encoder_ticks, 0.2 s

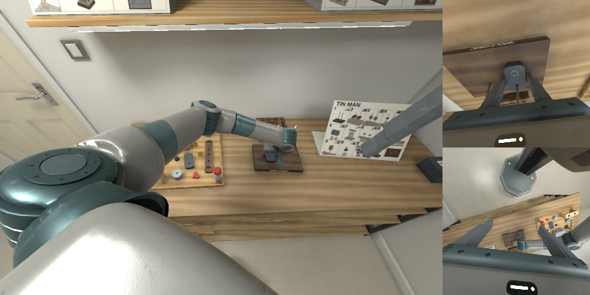R joints 104 36 -64 124 -59 99 -99, 410 -108 1360, -4 19 -98, -26 95 20, 128. L joints 63 20 -93 74 -137 74 -80, 723 168 836, 33 23 -91, -57 82 0, 60. Torso joints 864. Base. Head 36 51. Camera 118 45 1584, 50 37 -78, 59 -81 0
3231,2457,1324,3461,1377,3179,927,128,2766,2281,992,2888,492,2894,1133,60,864,0,0,2048,2461,2627

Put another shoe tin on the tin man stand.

3231,2457,1325,3461,1378,3179,927,128,2772,2293,1003,2929,491,2923,1143,60,864,0,0,2048,2461,2627
